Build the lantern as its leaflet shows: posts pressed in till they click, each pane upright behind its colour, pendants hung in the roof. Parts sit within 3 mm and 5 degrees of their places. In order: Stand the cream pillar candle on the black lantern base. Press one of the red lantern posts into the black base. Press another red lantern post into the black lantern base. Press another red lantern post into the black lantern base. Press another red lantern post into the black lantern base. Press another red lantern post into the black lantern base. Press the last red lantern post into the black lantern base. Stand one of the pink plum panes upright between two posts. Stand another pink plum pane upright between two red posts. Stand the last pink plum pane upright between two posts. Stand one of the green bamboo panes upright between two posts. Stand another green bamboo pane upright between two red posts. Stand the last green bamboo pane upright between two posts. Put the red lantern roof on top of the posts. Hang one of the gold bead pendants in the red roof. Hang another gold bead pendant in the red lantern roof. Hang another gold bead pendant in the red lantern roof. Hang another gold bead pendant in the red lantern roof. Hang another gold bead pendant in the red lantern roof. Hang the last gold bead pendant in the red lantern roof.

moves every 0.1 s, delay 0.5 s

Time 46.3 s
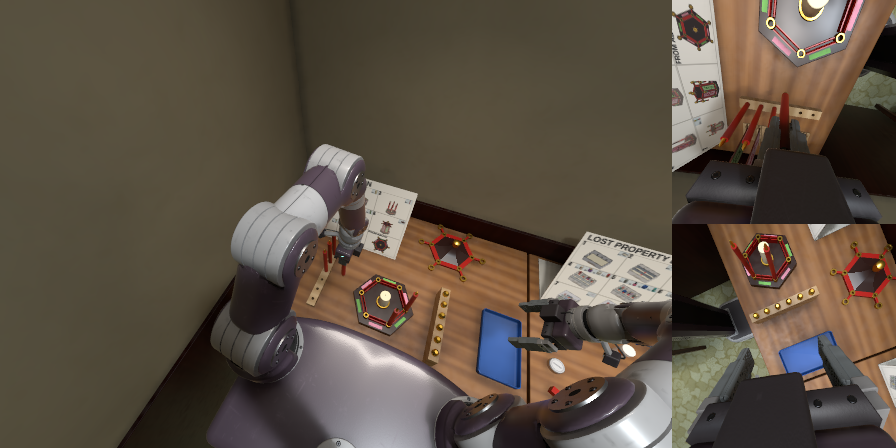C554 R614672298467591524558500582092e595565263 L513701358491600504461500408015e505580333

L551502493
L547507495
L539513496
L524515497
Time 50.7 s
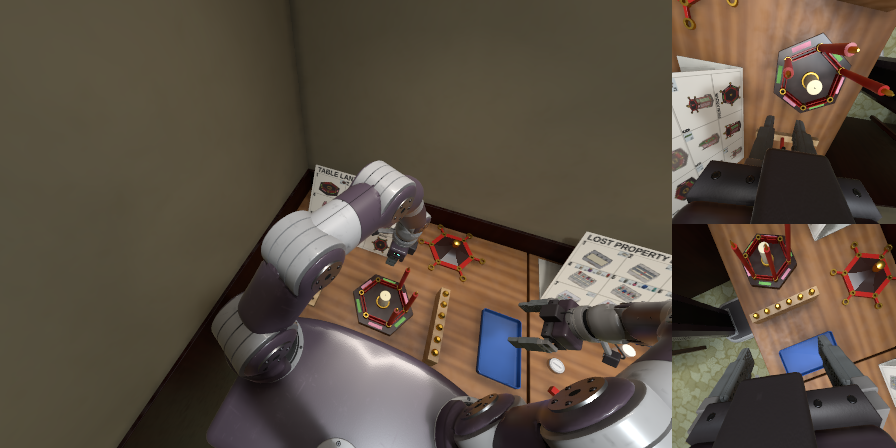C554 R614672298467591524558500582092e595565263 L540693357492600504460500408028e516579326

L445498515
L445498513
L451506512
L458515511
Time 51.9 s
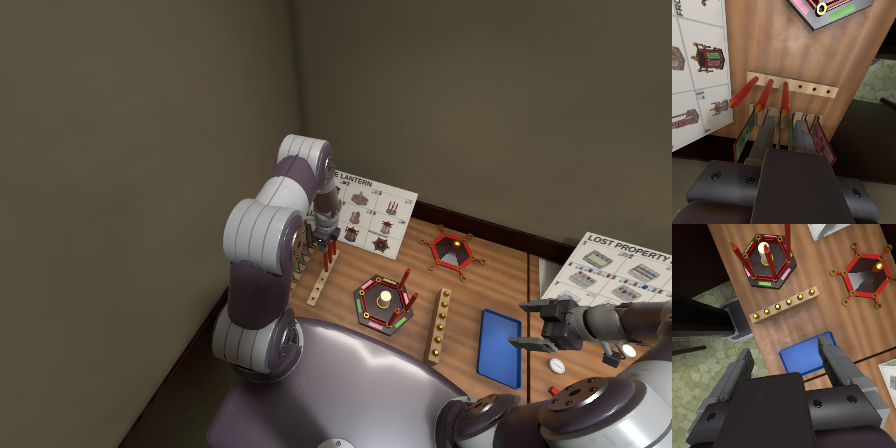C554 R614672298467591524558500582092e596565263 L490701371492600503460500408028e487580342

L499524499
L499528499
L499532498
L500530498
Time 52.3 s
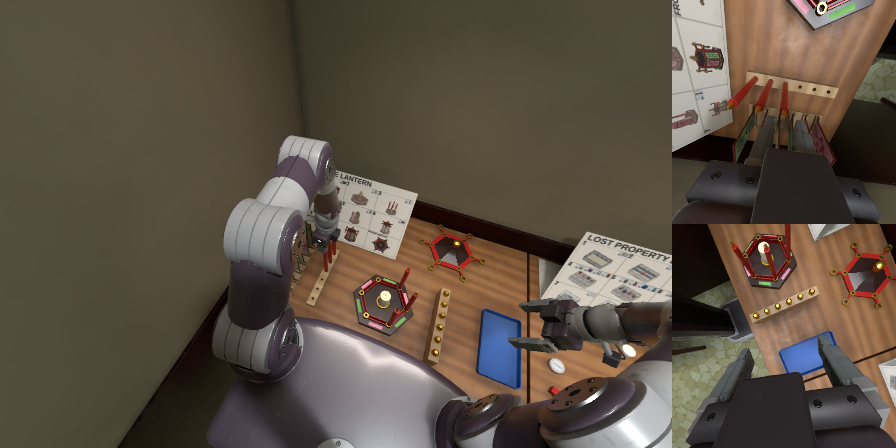C554 R614672298467591524558499582092e595565263 L490702372492600504460500408028e487581343

L500523499
L500513499
L500505499
hold
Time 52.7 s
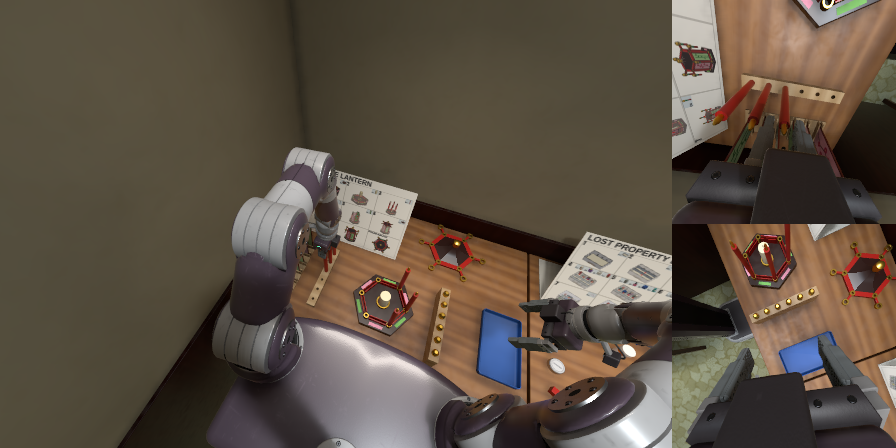C554 R614672298467591524558499582092e595565263 L490714372491600503461500408028e488591345

hold
L499500500500500499472
hold
hold
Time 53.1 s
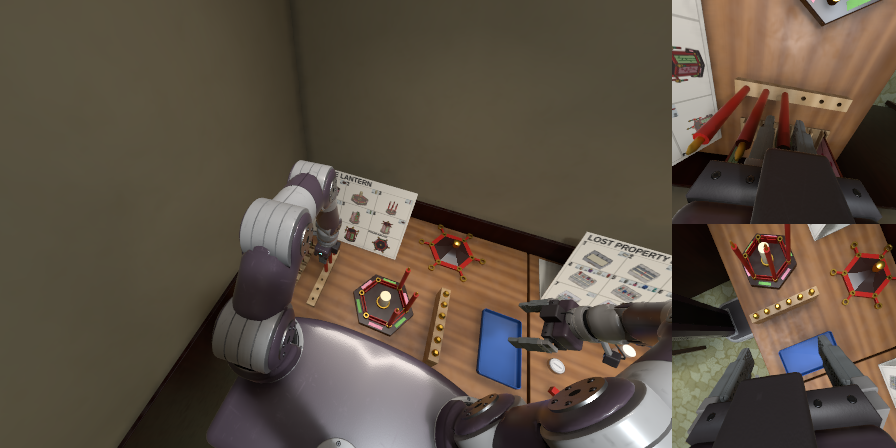C554 R614672298467591524558499582092e595565263 L490721371492600503461500408028e488598346

L499499499
hold
hold
L500490500
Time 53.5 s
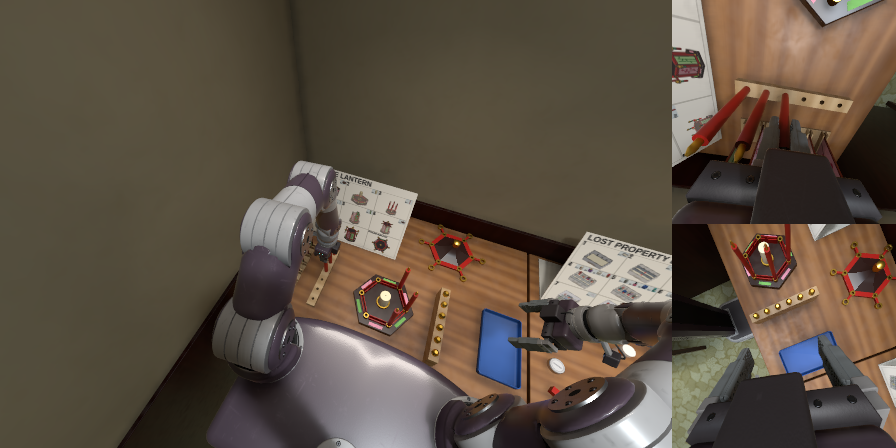C554 R614672298467591524558500582092e595565263 L490721372492600503460500408015e488598347

L501479499
Re500499500 L503468496e501473489
L506463491
L516466478
L527473466
L531486459
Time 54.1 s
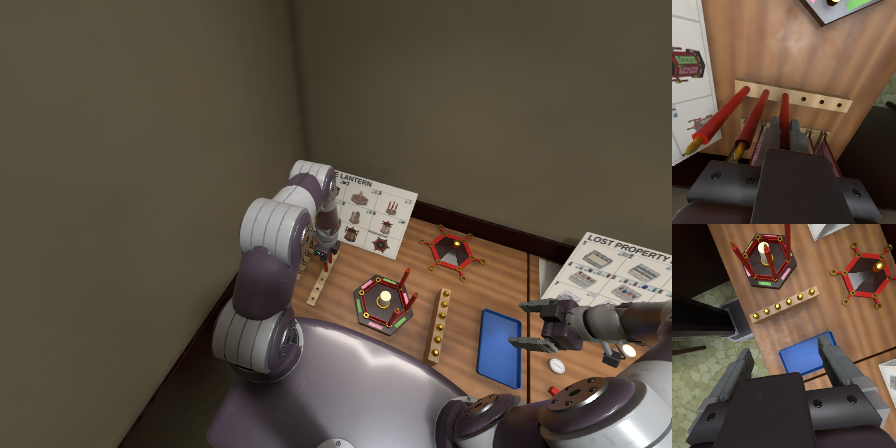C554 R614672298467591524558500582092e595565263 L490718371492600503461500408015e488594346

L532495456
L534500453
L536501453
L536501454
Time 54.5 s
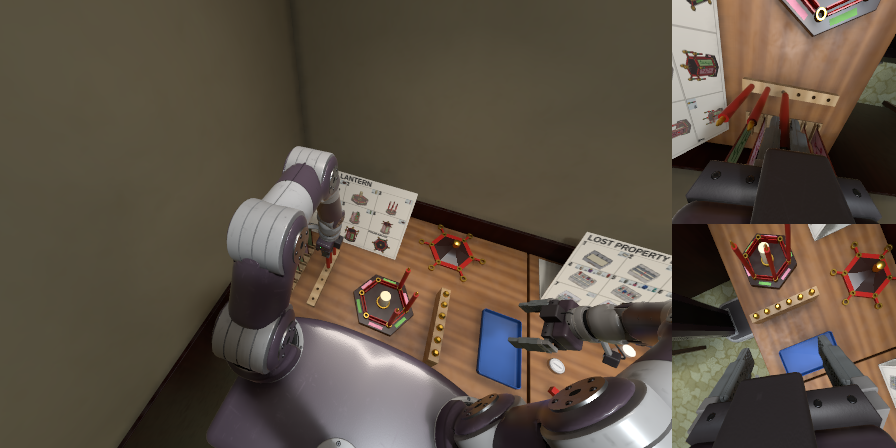C554 R614672298467591524558500582092e596565263 L494705367492600504460501408015e490584340

L535501455
L532507458
L527513463
L515516476
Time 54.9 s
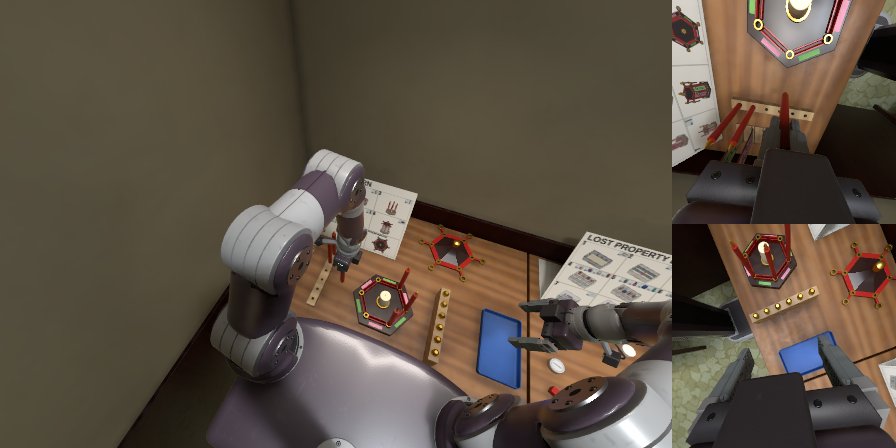C554 R614672298467591524558500582092e595565263 L508702350492600504461501408015e500579329

L504514488
L499509495
hold
hold
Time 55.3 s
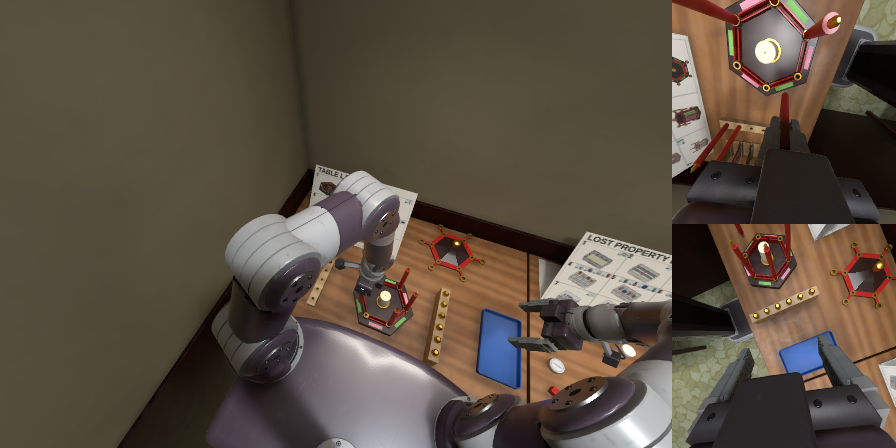C554 R614672298467591524558500582092e595565264 L523703332492600504460501408015e512580316

hold
L499502499
L499506500
L498507500
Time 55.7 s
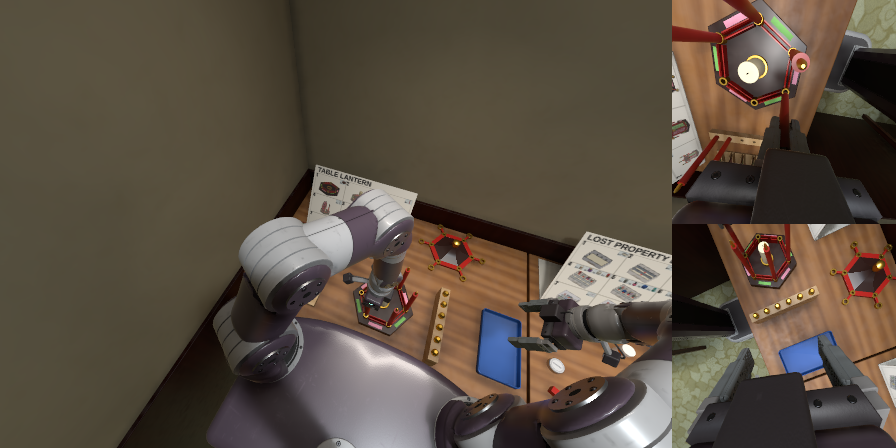C554 R614672298467591524558500582092e595565263 L527709325492600503461500408015e516584313

L498505500
L498507499
L499510499
L499510500
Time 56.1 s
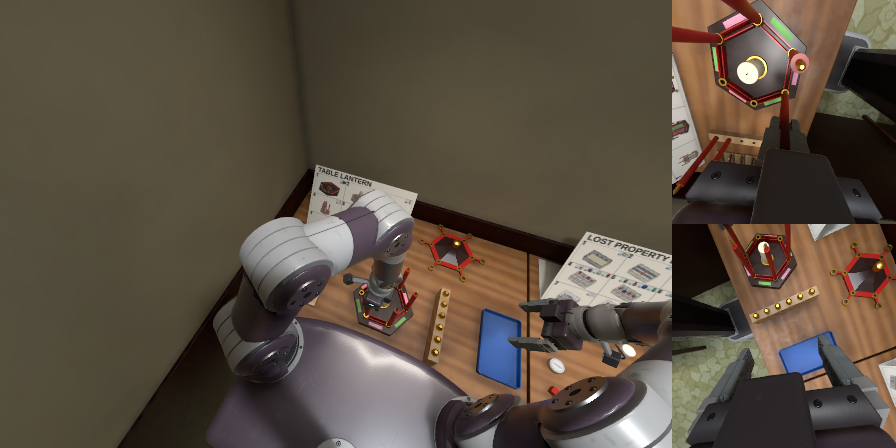C554 R614672298467591524558500582092e595565264 L527709325492600503460500408015e517585313

L499508500
hold
hold
hold
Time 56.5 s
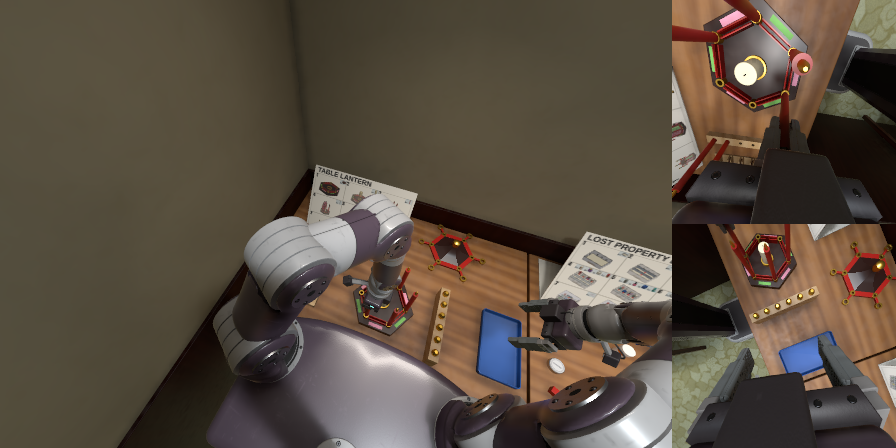C554 R614672298467591524558500582092e595565263 L527713325492600503461500408015e517588313

L499504500500500500514
L499504500500500500513
hold
hold
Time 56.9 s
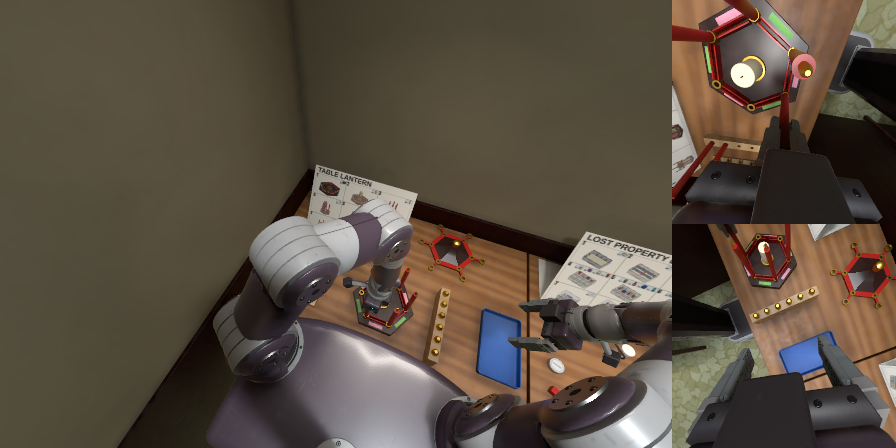C554 R614672298467591524558499582092e596565264 L527715326492600504460500408015e518591314

hold
hold
L499499499
hold
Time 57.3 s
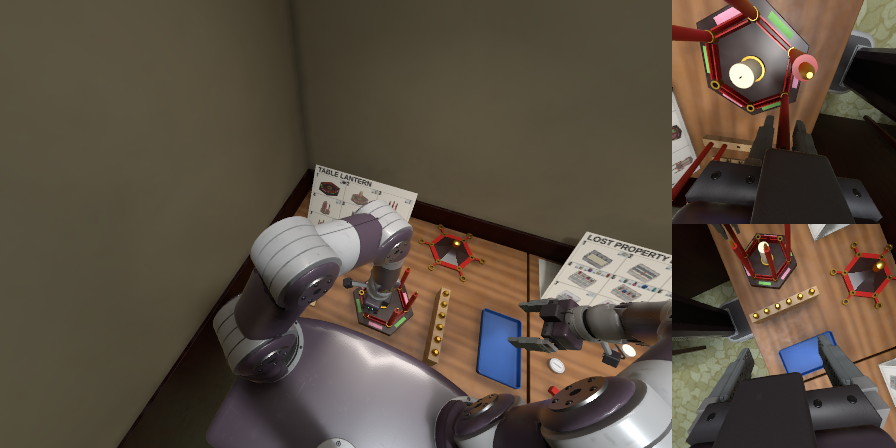C554 R614672298467591524558500582092e595565264 L527717325492600503460500408029e518592314

hold
hold
hold
hold
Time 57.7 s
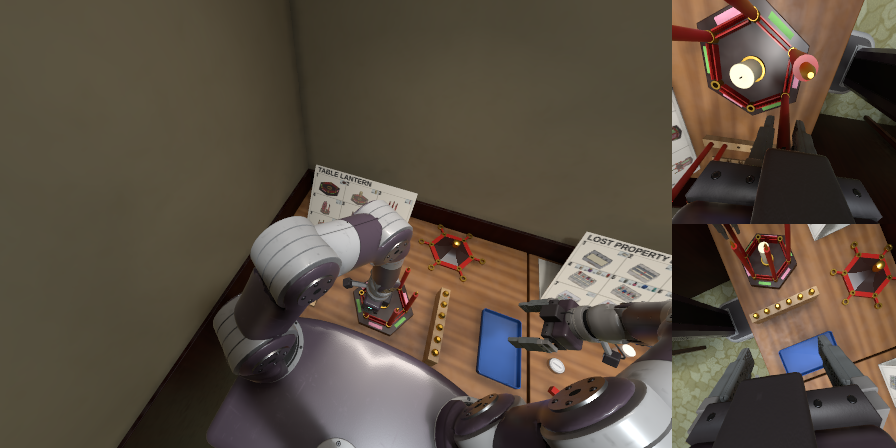C554 R614672298467591524558499582092e595565264 L527716325492600503460500408028e518592314

L499489500
L499478500
L499464500
L497455501
L491455512
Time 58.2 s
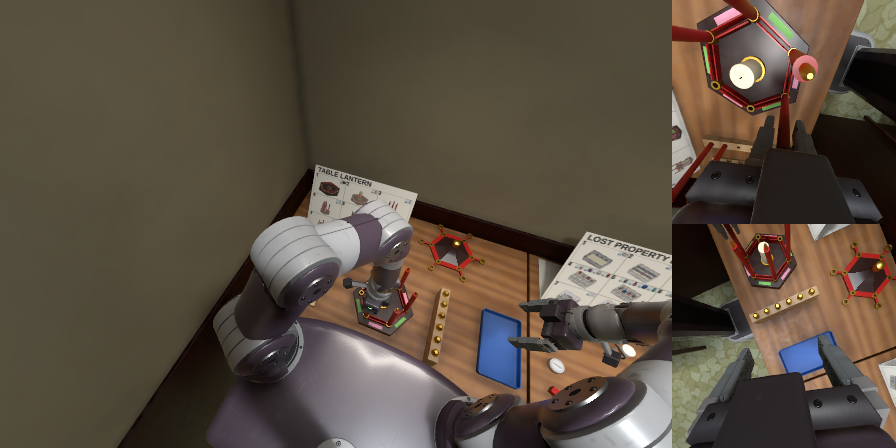C554 R614672298467591524558500582092e595565263 L527716325492600503460500408028e518592314

L482465525
L476481538
L472494546
L469498550
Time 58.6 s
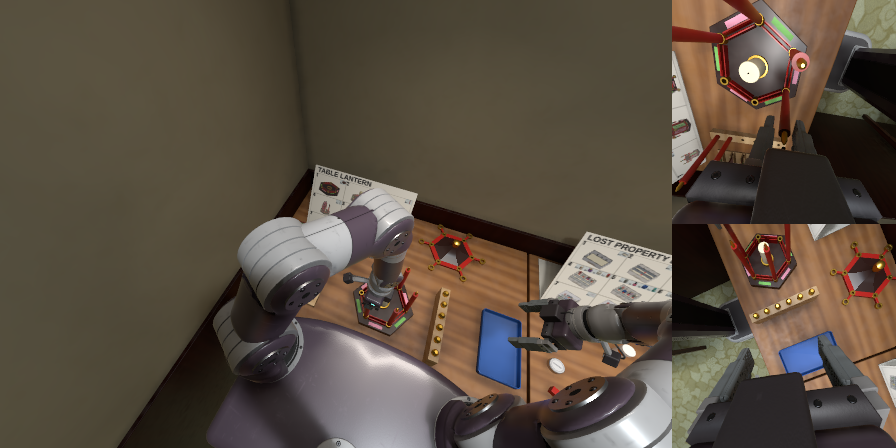C554 R614672298467591524558500582092e595565263 L527702326492600504460501408028e515578312

L469497550
L469498550
L470500549
L471500548
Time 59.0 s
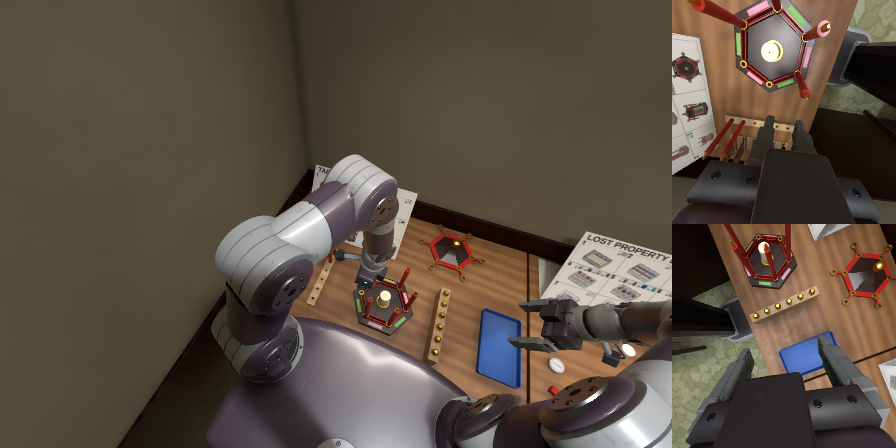C554 R614672298467591524558499582092e595565264 L520693338493600503460500408028e508571317

L471501547
L473507542
L476514535
L485517521
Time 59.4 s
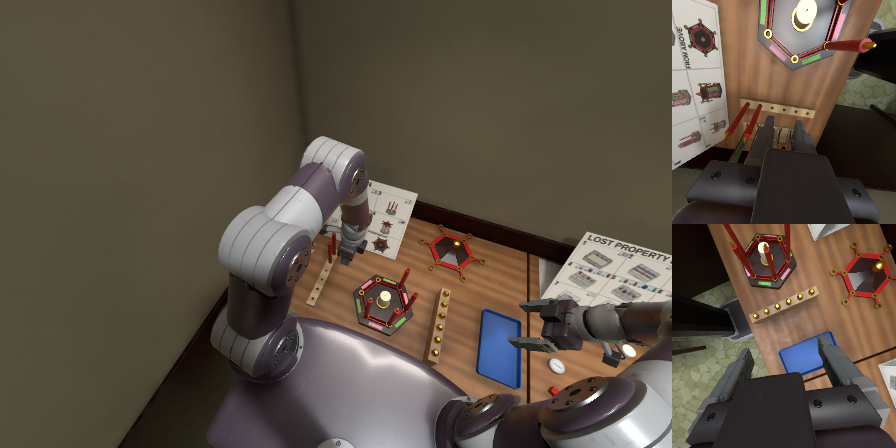C554 R614672298467591524558499582092e595565263 L507693361493600502460499408028e496573333

L493516508
L498509501
L499503499
hold
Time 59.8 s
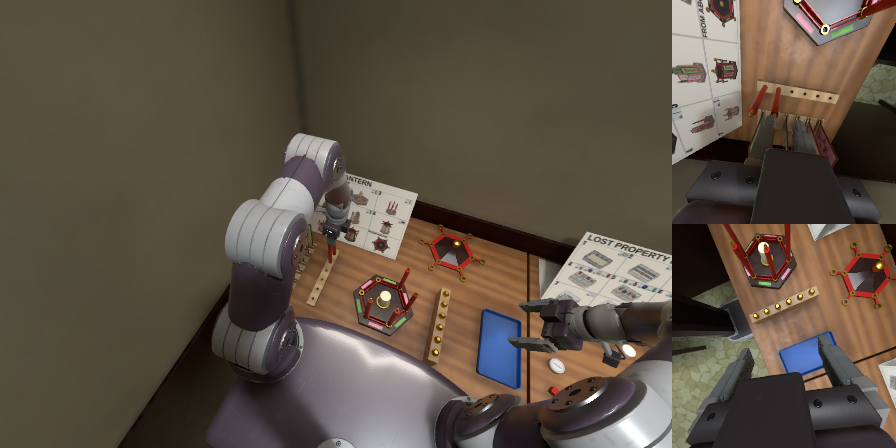C554 R614672298467591524558499582092e595565263 L497695377492600502460499408028e490577340

hold
L499507500
L499516501
L499526500
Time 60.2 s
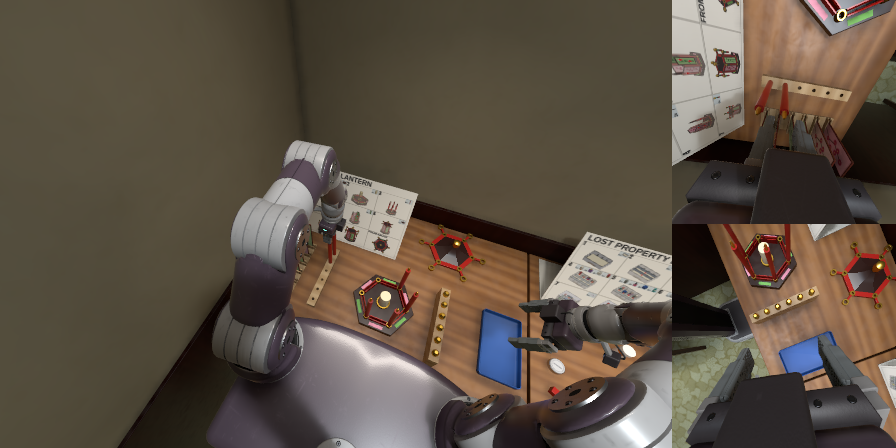C554 R614672298467591524558499582092e595565263 L495701381492600503461500408028e488584344

L499532499
L499532498
L499528498
L499521498
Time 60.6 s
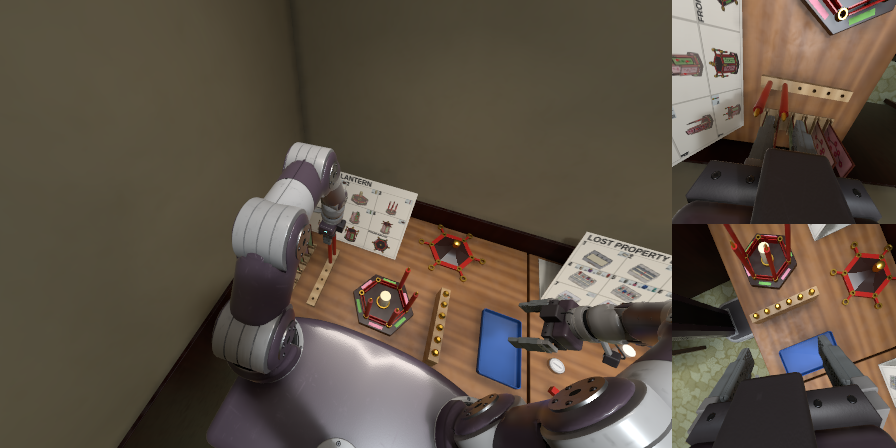C554 R614672298467591524558499582092e595565263 L495704381492600503460500408028e489587345

L499513499
L499506499
hold
L499499499
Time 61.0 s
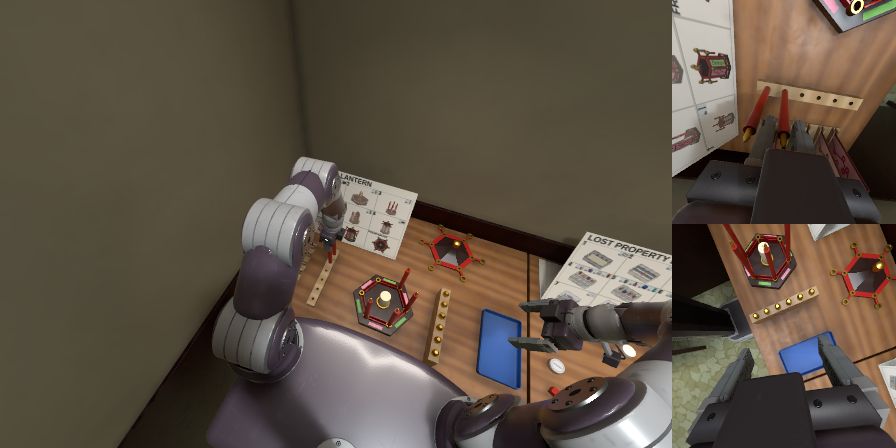C554 R614672298467591524558499582092e595565263 L494718381492600503461499408028e489599348

L499500499501499500472
hold
L499499500500500500500
L499499499
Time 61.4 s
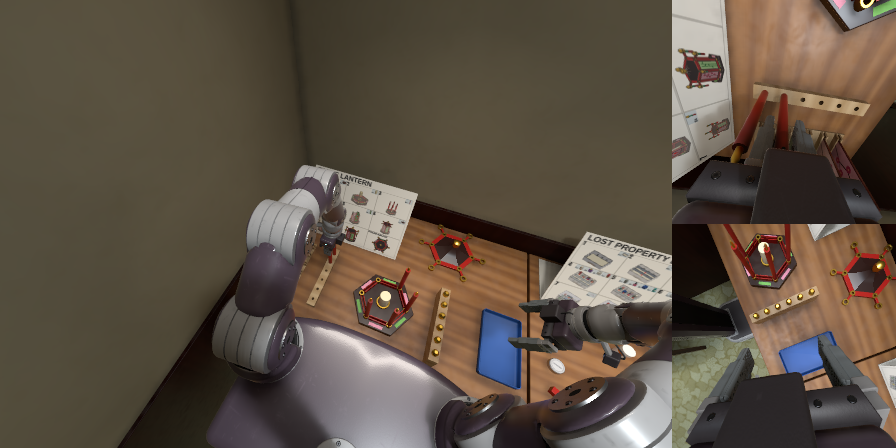C554 R614672298467591524558500582092e595565263 L494721381492600503460500408028e489602348

hold
hold
hold
hold
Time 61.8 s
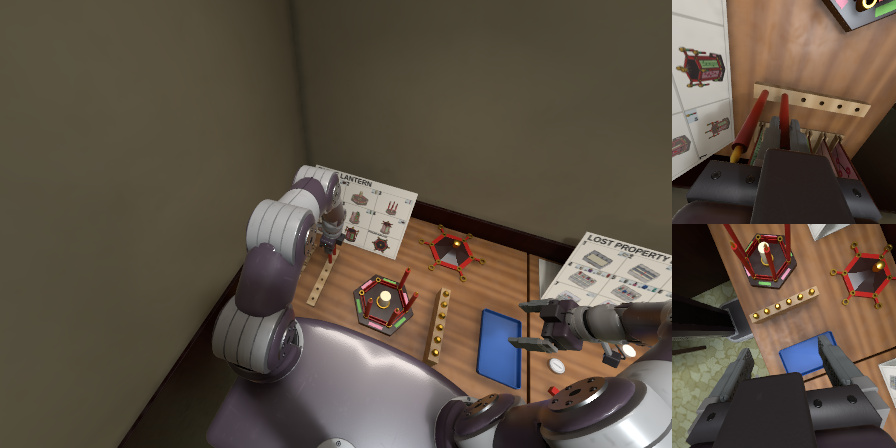C554 R614672298467591524558500582092e595565263 L494722381492600504461500408015e489602348

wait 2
L499490498
L499480499
L501471499
L505467498
L518466493
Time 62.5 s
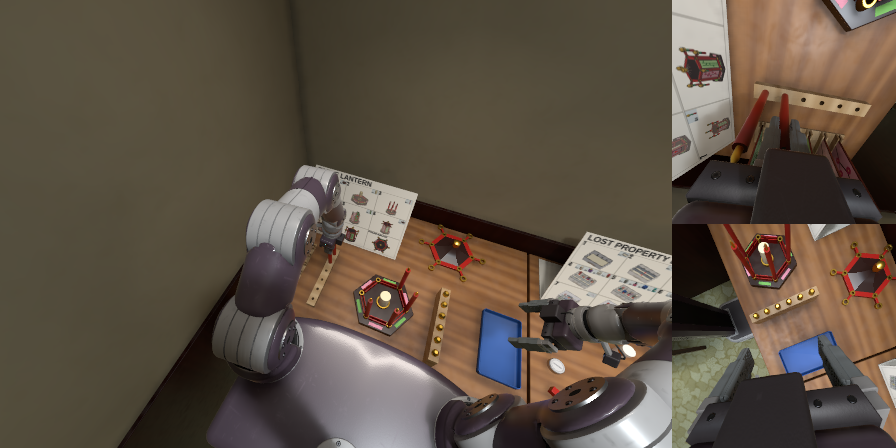C554 R614672298467591524558500582092e595565263 L494722381492600504461500408015e489602348

L532470486
L541480481
L545490477
L547497476
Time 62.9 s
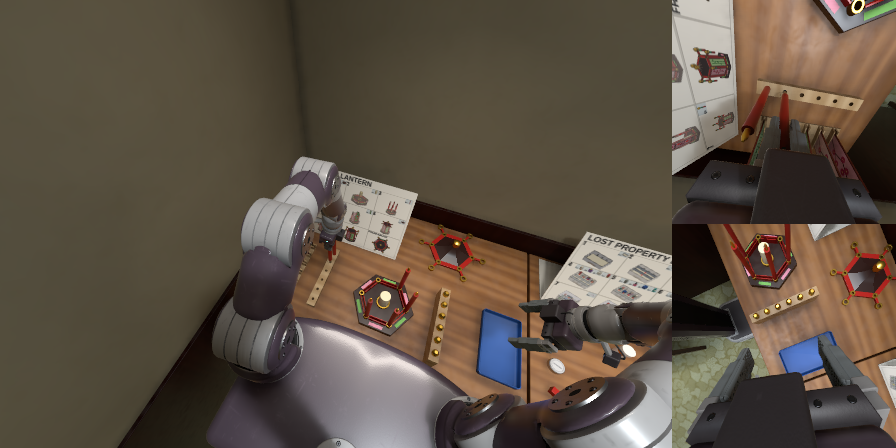C554 R614672298467591524558500582092e595565263 L495711380492600504461501408015e490592346

L547500476
L547502477
L547504477
L543509479
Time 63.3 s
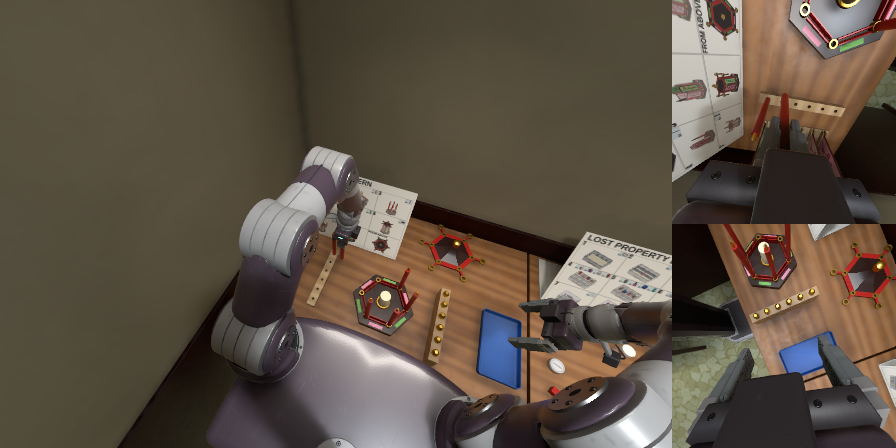C554 R614672298467591524558500582092e595565263 L508702374491600504461500408015e496585341

L535513483
L522514489
L509512495
L502508499
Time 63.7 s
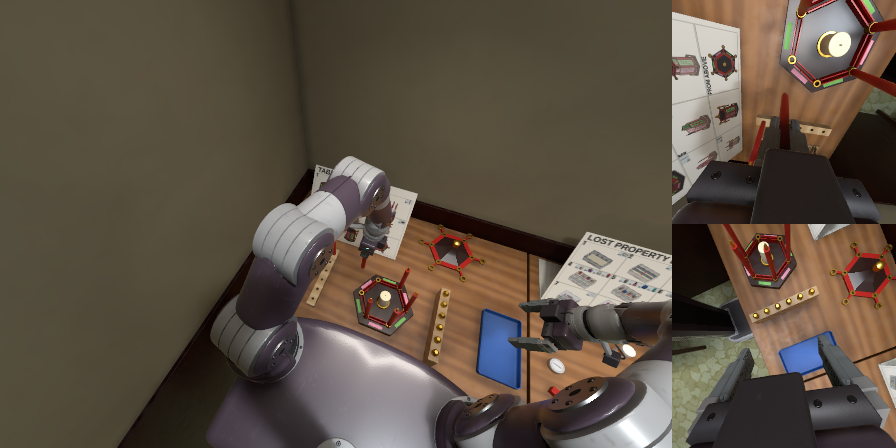C554 R614672298467591524558500582092e595565263 L531703363491600504461500408015e512587332

hold
hold
hold
L499502499
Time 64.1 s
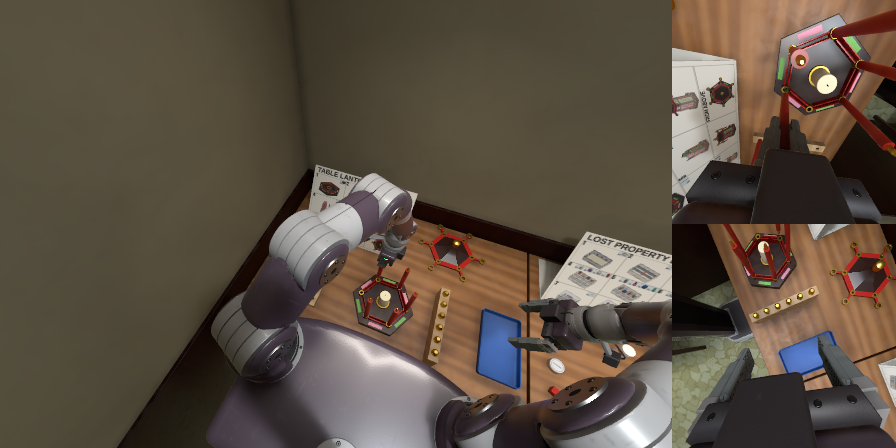C554 R614672298467591524558500582092e595565263 L541709359491600504461500408015e518593330

L499505499
L498506500
L498505500
L498504500
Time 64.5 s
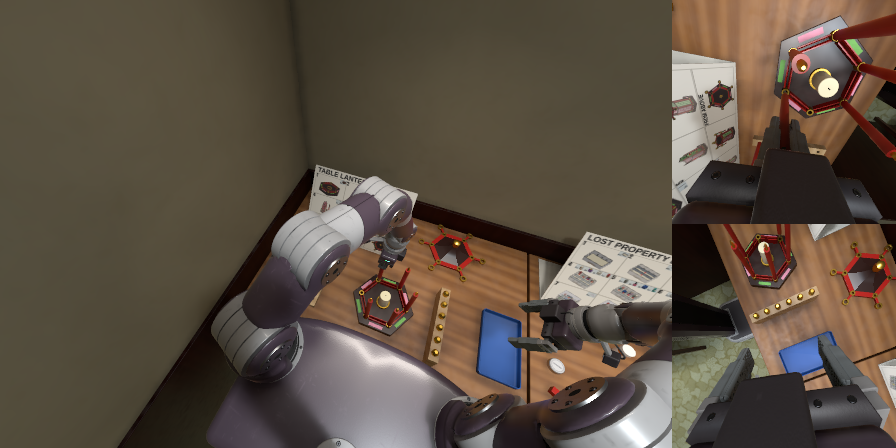C554 R614672298467591524558500582092e595565263 L541709359492600504461500408015e519594330

L499505499
L499508499
L498510498
L498509498
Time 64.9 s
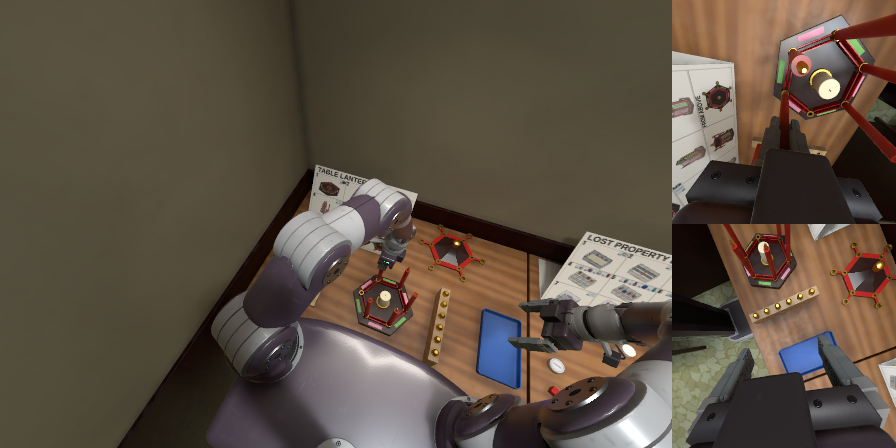C554 R614672298467591524558500582092e595565263 L541712359492600503461500408015e519596330

L498506498
hold
L498504498
hold
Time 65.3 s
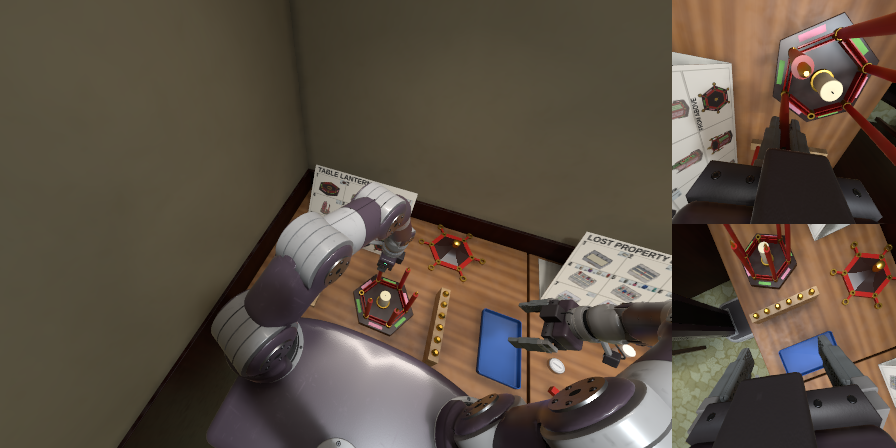C554 R614672298467591524558500582092e595565263 L541715359492600504461500408015e519599330

hold
L498504498500500500515
L498504498500500500513
hold
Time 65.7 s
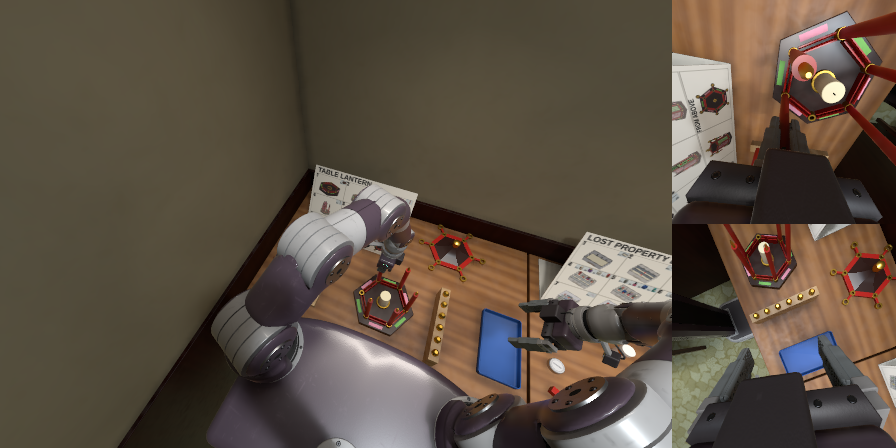C554 R614672298467591524558499582092e595565264 L541716359492600504461500408015e520600331

hold
hold
hold
hold
hold
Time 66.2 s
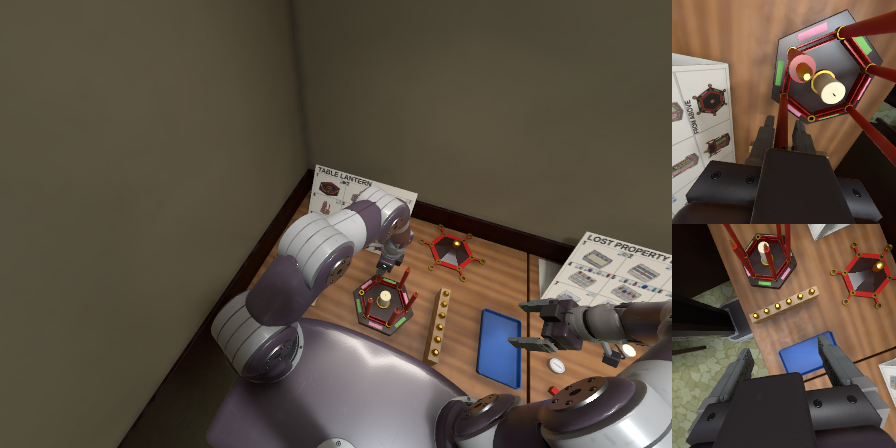C554 R614672298467591524558500582092e595565263 L541717359491600504461500408028e520601330

hold
hold
hold
L498499500
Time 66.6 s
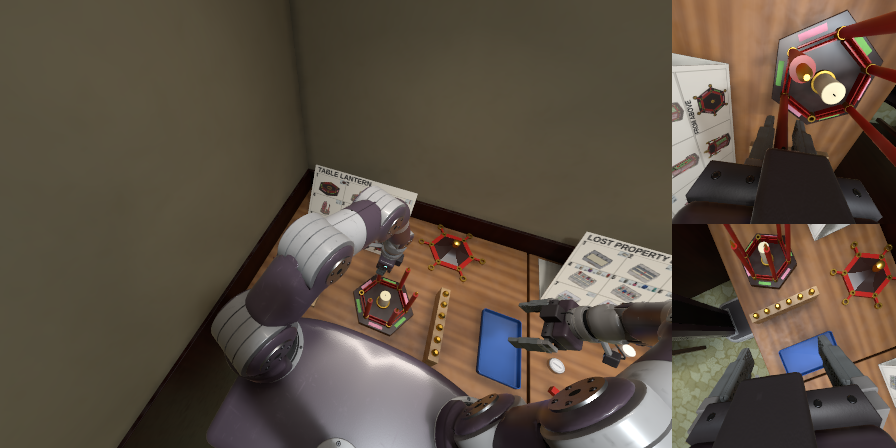C554 R614672298467591524558500582092e595565263 L541717359492600504461500408028e520601331

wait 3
Re500499501 L499490499e497495497
L499478499
L500463501
L498452504
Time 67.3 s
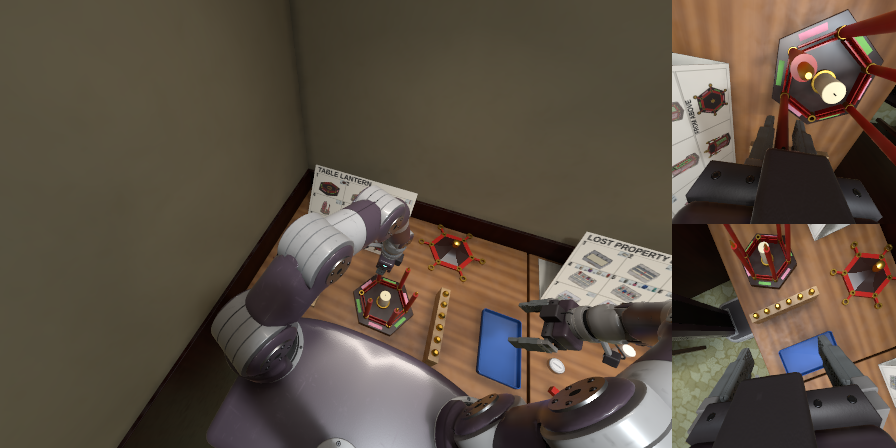C554 R614672298467591524558500582092e595565263 L541717359492600504461500408028e520601331

L488452510
L476460517
L462478525
L452493531
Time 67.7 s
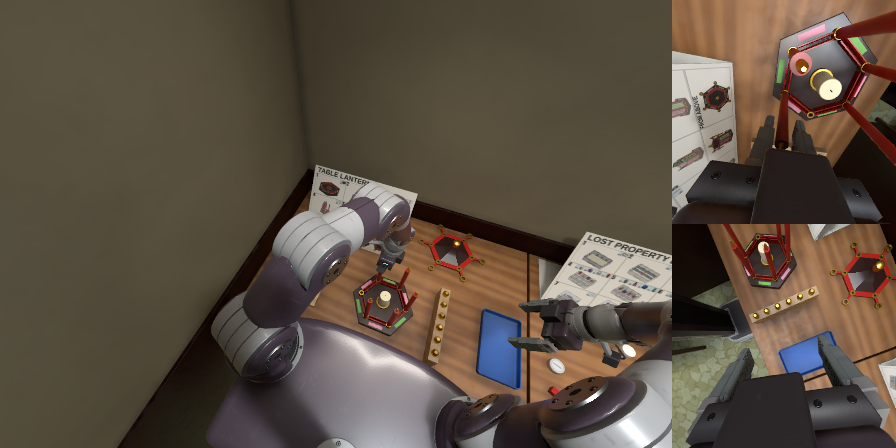C554 R614672298467591524558500582092e595565263 L541709359492600504461501408028e518594329

L449501533
L452502533
L453502533
L453504533
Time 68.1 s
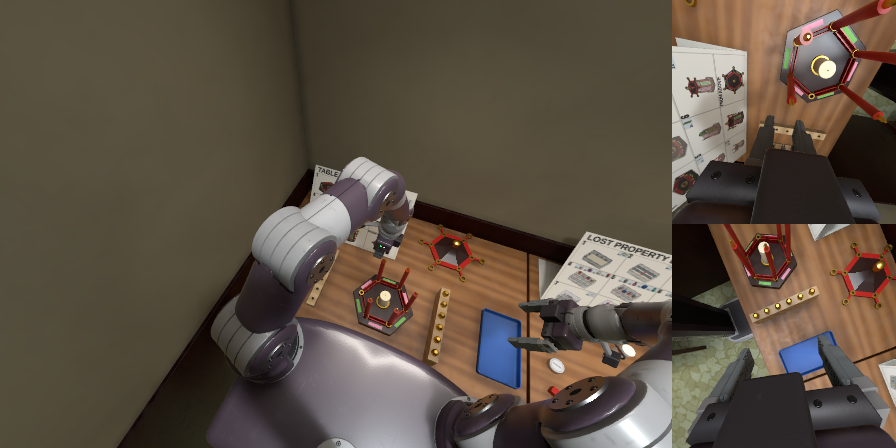C554 R614672298467591524558500582092e595565264 L535693364492600504461501408028e513582329

L458509529
L463514525
L477516516
L490515507
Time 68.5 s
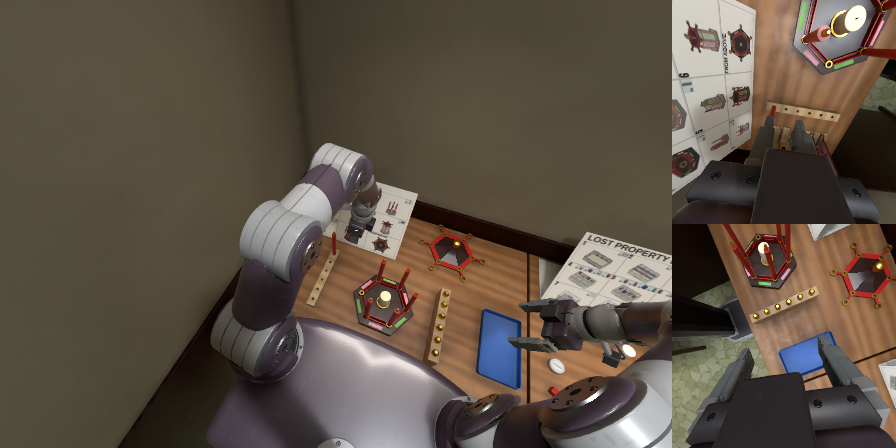C554 R614672298467591524558500582092e596565263 L512694380492600503461500408028e498582339

L497509501
hold
hold
hold
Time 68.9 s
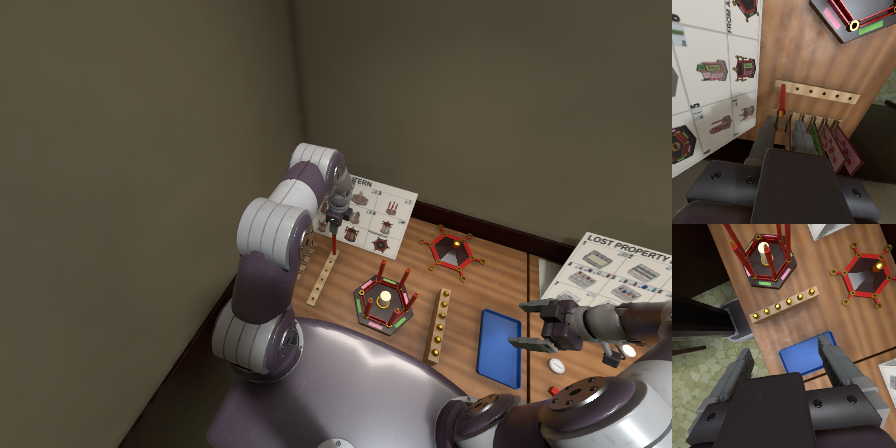C554 R614672298467591524558499582092e596565263 L499698390492600503461500408028e490586345

L500507499
L501515499
L501523499
L501527499
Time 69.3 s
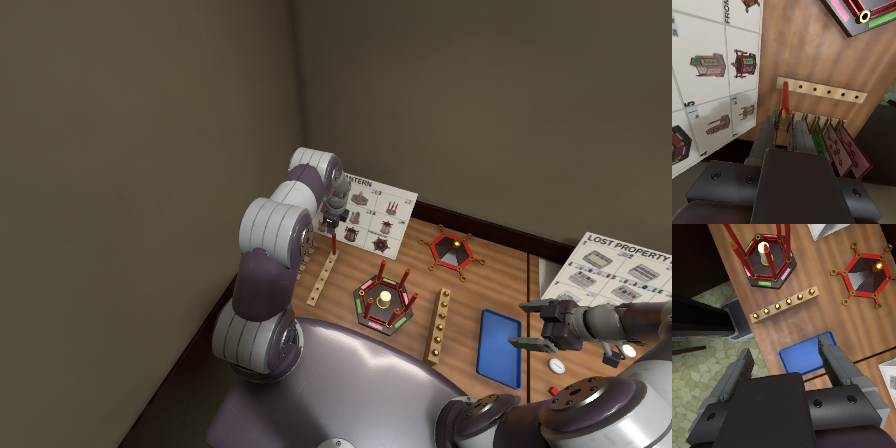C554 R614672298467591524558499582092e595565263 L497701391492600504461500408028e489590347

L500529498
L500528498
L500521499
L500513499
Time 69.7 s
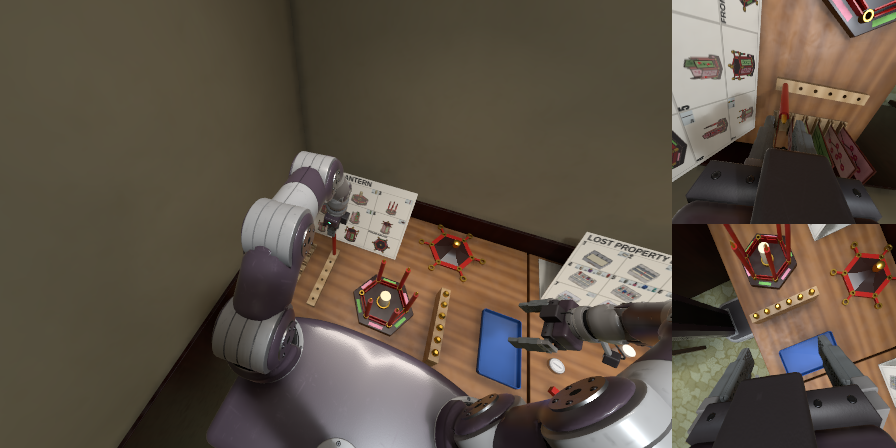C554 R614672298467591524558499582092e596565263 L498707391492600503461500408028e490595348

L499506499
hold
hold
L500499499500500500472
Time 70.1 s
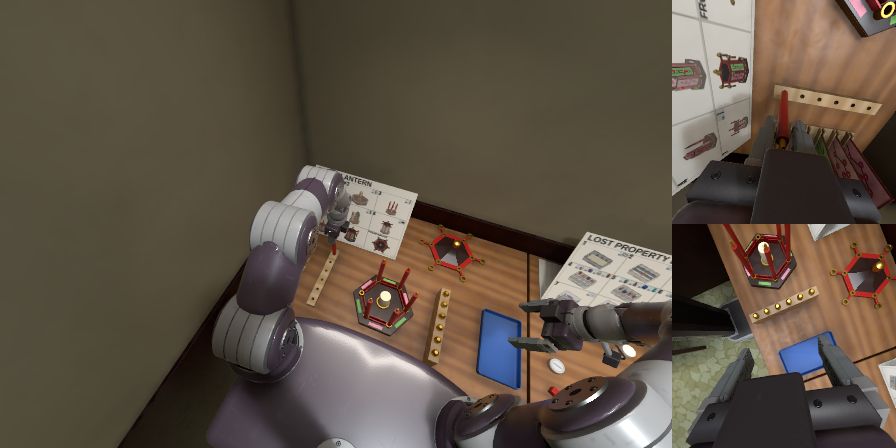C554 R614672298467591524558499582092e595565263 L498719390491600503461500408028e491606349

hold
hold
hold
hold
